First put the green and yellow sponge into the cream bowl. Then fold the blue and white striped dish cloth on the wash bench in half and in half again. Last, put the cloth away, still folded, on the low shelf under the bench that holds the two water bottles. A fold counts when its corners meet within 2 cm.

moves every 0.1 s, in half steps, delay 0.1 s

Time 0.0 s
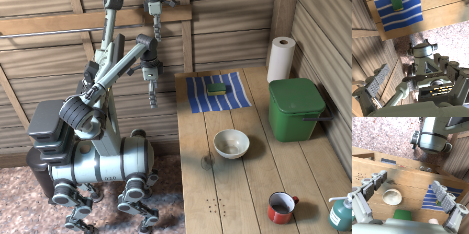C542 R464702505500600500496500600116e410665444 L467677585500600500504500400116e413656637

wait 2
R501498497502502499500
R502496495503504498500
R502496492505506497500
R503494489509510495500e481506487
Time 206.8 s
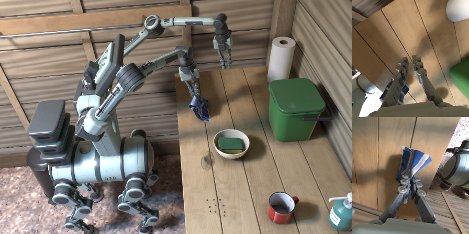C542 R506742557515599501401515494003e448665487 L547733602515599500596485475014e460689631

R525450500498500517500 L535486586503506496500
R522454502500500516500 L527490568503504496500
R516462500499498514500 L520492544503504496500
R507478501499486507500 L510494522
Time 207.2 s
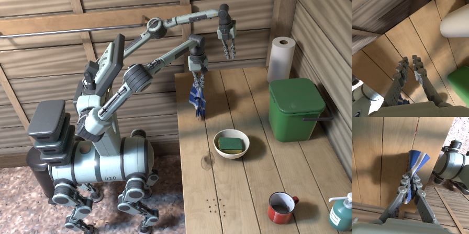C542 R511732557502600500400502493003e453669492 L554730619518598500594483470014e462693631

R503494501498470501500 L503498505
R502500499500454500500
R500500500500440500500
R500500500500426500500
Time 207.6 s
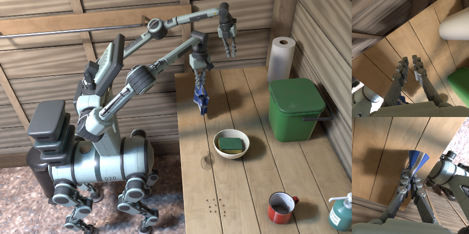C542 R512730557500600500408500460003e457673492 L555730621519598501594482470014e462694630

R500500500500416500500
R500502500501414502500
R500500500501414502500e513514490
R500500500500414500500
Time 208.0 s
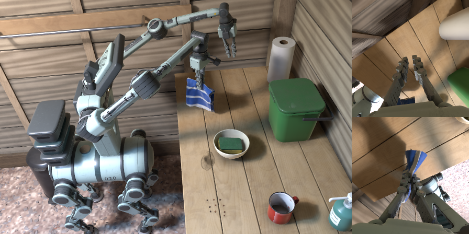C542 R512730557499600500452499412003e460677490 L555730621519598501594482470014e462693630

R498500501500414500500
R500502500500414500500
R502500499500412500500
R500500500501412502500
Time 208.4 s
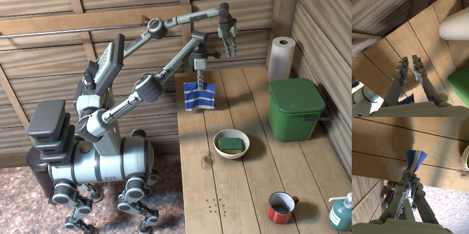C542 R512730557500600499509499400003e463680489 L555730621519598501594482470014e462693631

R500500500501414502500e509516495
R500500500500414500500
R498500501500412500500
R500500500500412500500
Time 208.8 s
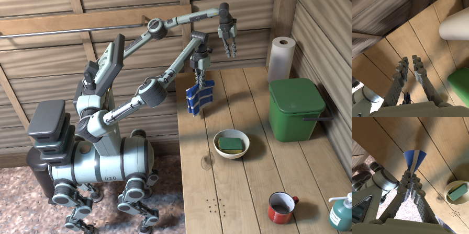C542 R512730557500600499569500428003e465684488 L555730621519598501594482470014e462694630

R502500499501414502500
R500500500501422502500
R500500500500434500500e503508498
R500500500500448500500
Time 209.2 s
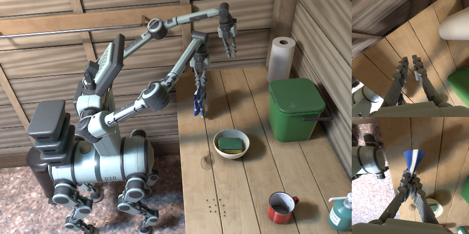C542 R512730557499600500598501482003e468688487 L555730621519598501594482470014e462693630

R496500500500462500500
R475500500502480499500
R451500498503494501500
R435498495503498501500
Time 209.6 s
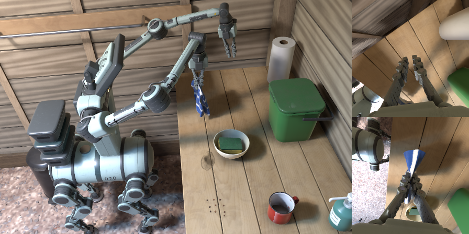C542 R506730557500600501600500506003e468688483 L555730621519598501594482470014e462694630

R429498496503500501500
R426500495504500503500e483488461
R425500496504500503500
R425498496504502503500
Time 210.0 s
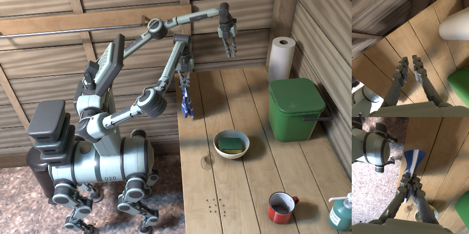C542 R492730556500600503600499507003e465686476 L555730621519598501594482470014e463694630

R426500495504502503500
R429508496505500504500
R436518497505500504500
R458530498504500507500e497506483
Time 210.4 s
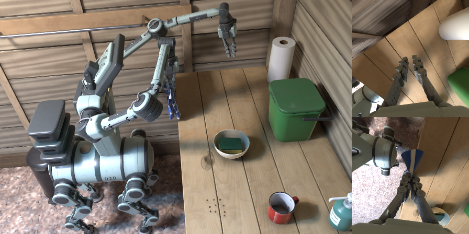C542 R476731555500600506600500506003e462685470 L555730621519598501594482470014e463694630

R478544498501500511500
R493552499500500512500
R497552499500500509500
R497548499502500508500
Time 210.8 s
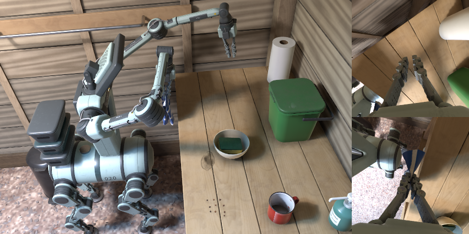C542 R471741555493599507600507506003e463688467 L555730621519598501594482470014e462693630

R497542499501500506500
R500524500500500504500
hold
R498500501
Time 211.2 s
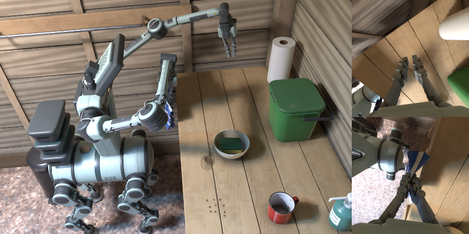C542 R471748555488599508599511506003e466693466 L555730621519598501594482470014e462693630

hold
R500500500
hold
hold
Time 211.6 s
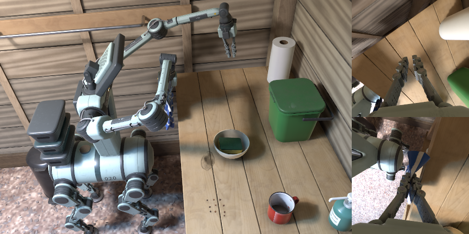C542 R471748555489599508599511506003e466693466 L555730621519598501594482470014e462693630

hold
hold
hold
hold
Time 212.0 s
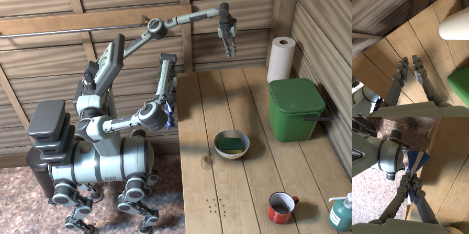C542 R471748555489599508599511506003e466693466 L555730621519598501594482470014e462693630

hold
hold
hold
hold
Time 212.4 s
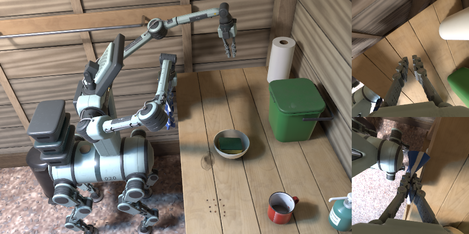C542 R471748555489599508599511506003e466693466 L555730621519598501594482470014e462693630

hold
hold
hold
hold
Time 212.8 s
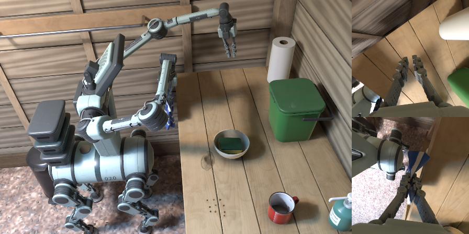C542 R471748555489599508599511506003e466693466 L555730621519598501594482470014e462693630

hold
hold
hold
hold
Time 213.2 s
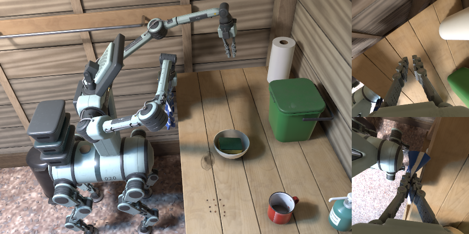C542 R471748555489599508599511506003e466693466 L555730621519598501594482470014e462693630

hold
hold
hold
hold
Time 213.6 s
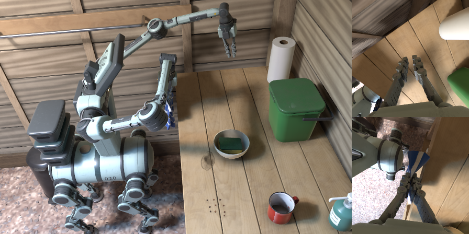C542 R471748555489599508599511506003e466693466 L555730621519598501594482470014e462693630

hold
R518506499499500503500
R535512501500500504500
R543516503501500506500
R542516502500500504500
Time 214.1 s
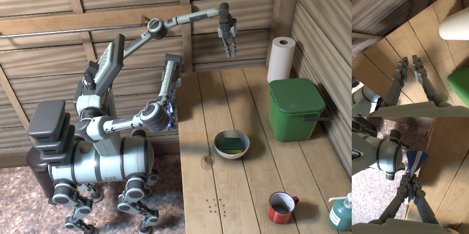C542 R476750555486599508599514506003e467695467 L555730621519598501594482470014e462693630

R542514502498500505500e511510515
R542514502498500505500
R543516503500500504500
R540516503500500504500
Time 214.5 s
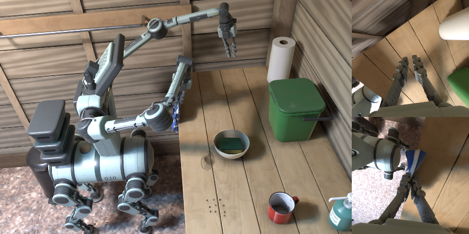C542 R485753555481598507598519506003e470699470 L555730621519598501594482470014e462693630

R542514502498500505500
R542514502498500505500
R540516503501500506500
R542516502501500506500
